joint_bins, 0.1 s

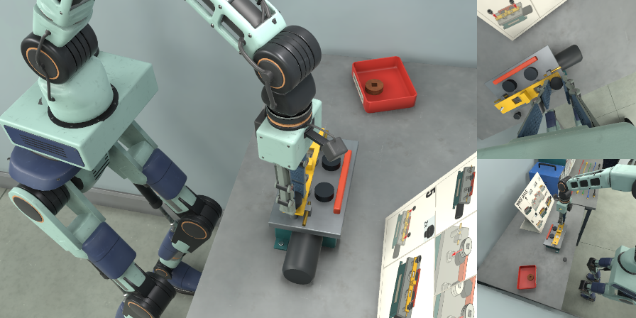R joints 0 27 -12 92 6 61 169, 539 -85 130, 0 0 -100, -6 -100 0, 28. Torso joints 330. Camera 772 -605 862, -36 57 -74, 89 44 -10

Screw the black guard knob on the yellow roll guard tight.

128 128 128 128 128 128 128 85 128
